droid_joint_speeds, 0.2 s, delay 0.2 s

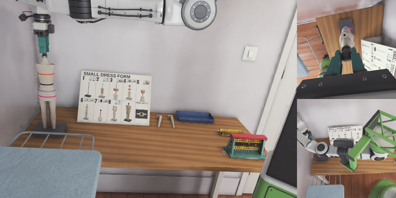R joints -38 86 84 44 -83 -92 136, 969 144 432, 0 0 -100, 63 -78 0, 26. Torso joints 570. Base. Camera -2 776 683, 48 -79 -38, -82 -56 10

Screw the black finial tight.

[0.00, 0.01, 0.02, 0.00, -0.02, 0.01, 0.22, 0.60, -0.002, 0.000, 0.000, 0.00]
